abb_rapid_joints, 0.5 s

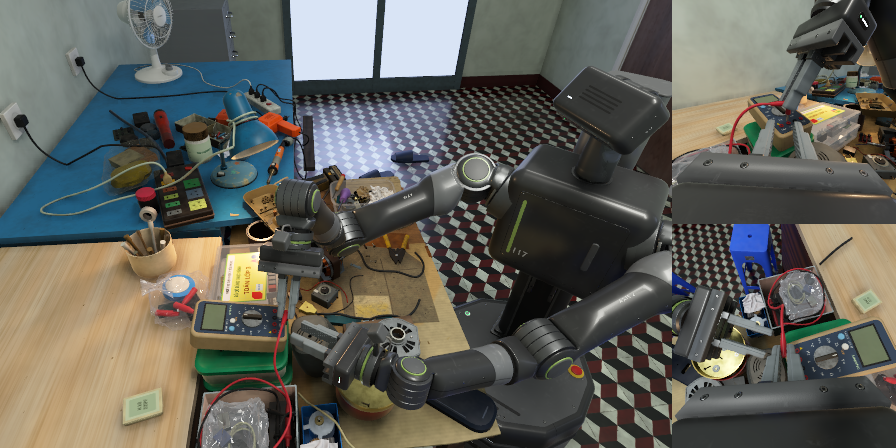R joints 59 42 85 55 -111 -13, 659 -338 867, 49 25 -84, 53 -85 5, 8. L joints 71 -19 36 79 -49 99, 662 -297 837, 17 -98 -2, -97 -17 -15, 26. Torso joints 407. Camera 1006 46 1496, -61 -47 -64, -62 78 1
T_ROB_R: MoveAbsJ [59.5,41.8,85.2,55.1,-110.6,-12.7], vmax, fine, tool0;
T_ROB_R: g_MoveTo 7.8;
T_ROB_L: MoveAbsJ [71.2,-19.4,36.5,79.3,-49.4,98.9], vmax, fine, tool0;
T_ROB_L: g_MoveTo 26.1;
Set_torso [407.2];

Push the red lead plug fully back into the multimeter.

T_ROB_R: MoveAbsJ [58.1,44.2,87.0,53.5,-111.8,-15.2], vmax, fine, tool0;
T_ROB_R: g_MoveTo 0.0;
T_ROB_L: MoveAbsJ [70.8,-19.4,37.0,79.1,-49.6,99.1], vmax, fine, tool0;
